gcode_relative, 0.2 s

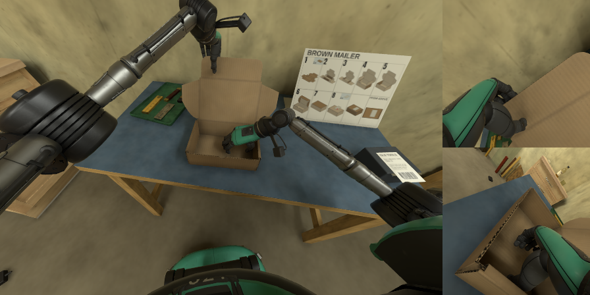R 482 -139 817, 18 0 -98, 18 98 4, 60, tips 8 10 123, 20 83 125, 4 86 125, -12 88 121, -27 88 109. L 704 -78 1054, 22 -5 -97, -94 25 -23, 30, tips 15 -23 125, 21 -67 125, 4 -69 125, -12 -68 122, -28 -69 109. Base. Head -9 43. Camera 136 -11 1278, 63 -11 -77, -15 -99 2

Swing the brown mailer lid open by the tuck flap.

T1 G91 G1 X0.0 Y0.0 Z0.0 A0.0 B0.0 C0.0 S63.1
T2 G91 G1 X0.0 Y0.0 Z0.0 A0.0 B0.0 C0.0 S21.1
T2 M100 (thumb) 0.1 -2.6 0.0
T2 M100 (index) 0.0 3.2 0.0
T2 M100 (middle) 0.0 2.7 0.0
T2 M100 (ring) 0.0 3.2 0.0
T2 M100 (little) -0.1 3.2 0.0
